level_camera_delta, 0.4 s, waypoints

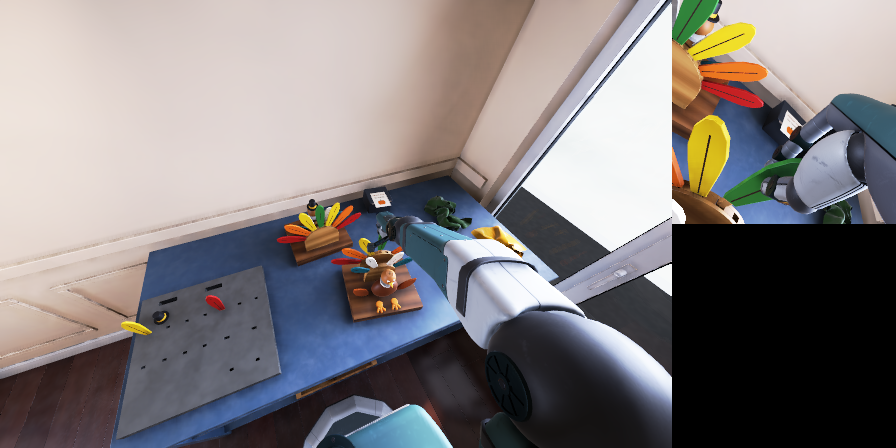R 155 594 446, 9 99 12, -13 -11 99, 2, tips 15 37 124, 21 53 126, 4 55 125. Base. Head 70 50. Camera 855, 0 77 64, 100 0 0

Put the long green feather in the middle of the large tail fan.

R500506500500499499498t501510496i499493498m500498499 B500500501 E499500
